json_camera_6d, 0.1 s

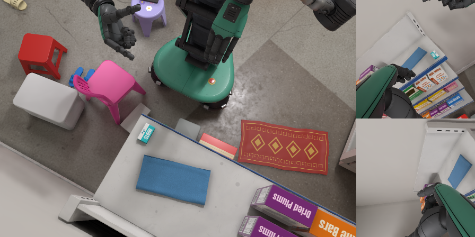R -109 -208 797, 80 23 -55, -15 97 18, 72, tips 15 -12 123, 16 105 124, 6 44 74, -10 40 66, -21 39 60. L 110 -218 908, -2 28 96, 47 -85 25, 96, tips 15 12 123, 21 -106 124, 4 -106 125, -13 -107 122, -28 -104 102. Camera 2189, 2 -28 -96
{"right": {"position": [-0.109, -0.208, 0.797], "rotation": [-0.578, 0.063, -0.814, -0.152, 0.971, 0.183], "gripper": 0.072, "thumb": [0.015, -0.012, 0.123], "index": [0.016, 0.105, 0.124], "middle": [0.006, 0.044, 0.074], "ring": [-0.010, 0.040, 0.066], "little": [-0.021, 0.039, 0.060]}, "left": {"position": [0.110, -0.218, 0.908], "rotation": [-0.885, -0.453, 0.112, 0.466, -0.848, 0.254], "gripper": 0.096, "thumb": [0.015, 0.012, 0.123], "index": [0.021, -0.106, 0.124], "middle": [0.004, -0.106, 0.125], "ring": [-0.013, -0.107, 0.122], "little": [-0.028, -0.104, 0.102]}}

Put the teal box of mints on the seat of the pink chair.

{"right": {"position": [-0.157, -0.194, 0.777], "rotation": [-0.910, 0.197, -0.364, 0.088, 0.951, 0.296], "gripper": 0.072, "thumb": [0.015, -0.012, 0.123], "index": [0.016, 0.106, 0.124], "middle": [0.006, 0.043, 0.075], "ring": [-0.010, 0.040, 0.066], "little": [-0.021, 0.039, 0.060]}, "left": {"position": [0.110, -0.218, 0.909], "rotation": [-0.885, -0.452, 0.112, 0.465, -0.848, 0.254], "gripper": 0.096, "thumb": [0.015, 0.012, 0.123], "index": [0.021, -0.106, 0.124], "middle": [0.004, -0.106, 0.125], "ring": [-0.013, -0.107, 0.122], "little": [-0.028, -0.104, 0.102]}}
